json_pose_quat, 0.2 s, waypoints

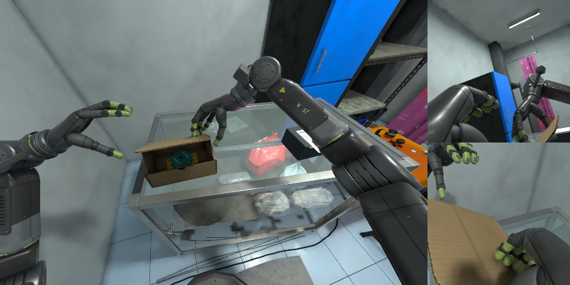R 496 89 146, -47 23 -85, 43 90 1, 61, tips 15 9 125, 21 85 126, 4 85 125, -12 86 122, -27 85 110. L 419 283 204, 26 -86 -44, -48 28 -83, 96, tips 16 11 123, 21 -102 125, 4 -105 125, -13 -106 122, -27 -99 105. Base. Head 8 32. Camera 184 15 426, 71 12 -69, 14 -99 -3
{"right": {"position": [0.496, 0.089, 0.146], "rotation": [0.267, -0.213, -0.938, -0.064], "gripper": 0.061, "thumb": [0.015, 0.009, 0.125], "index": [0.021, 0.085, 0.126], "middle": [0.004, 0.085, 0.125], "ring": [-0.012, 0.086, 0.122], "little": [-0.027, 0.085, 0.110]}, "left": {"position": [0.419, 0.283, 0.204], "rotation": [0.022, 0.285, -0.801, 0.526], "gripper": 0.096, "thumb": [0.016, 0.011, 0.123], "index": [0.021, -0.102, 0.125], "middle": [0.004, -0.105, 0.125], "ring": [-0.013, -0.106, 0.122], "little": [-0.027, -0.099, 0.105]}, "base": [0.000, 0.000, 0.000], "head": [0.139, 0.559]}

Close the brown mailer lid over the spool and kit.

{"right": {"position": [0.495, 0.089, 0.146], "rotation": [0.268, -0.213, -0.938, -0.062], "gripper": 0.060, "thumb": [0.015, 0.010, 0.125], "middle": [0.004, 0.084, 0.125], "ring": [-0.012, 0.085, 0.122], "little": [-0.027, 0.087, 0.109]}, "left": {"position": [0.420, 0.285, 0.226], "rotation": [0.024, 0.370, -0.736, 0.567], "thumb": [0.016, 0.013, 0.123], "index": [0.021, -0.106, 0.124], "middle": [0.004, -0.106, 0.125], "little": [-0.028, -0.104, 0.102]}}
